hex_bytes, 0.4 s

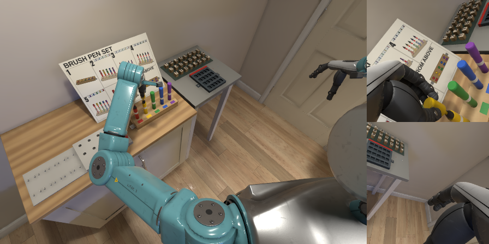R 557 441 492, 0 100 0, -10 0 99, 96, tips 15 -12 123, 21 106 124, 4 106 125. L -146 560 531, -1 100 2, 19 2 -98, 11, tips 15 -34 124, 24 -59 125, 6 -61 125. Base. Camera 742, 5 82 56, 100 -6 0

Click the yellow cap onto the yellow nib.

8008008008008008000008008008008008008008008008007F47F39278197F6801FFF800800800800800800800800800800800800
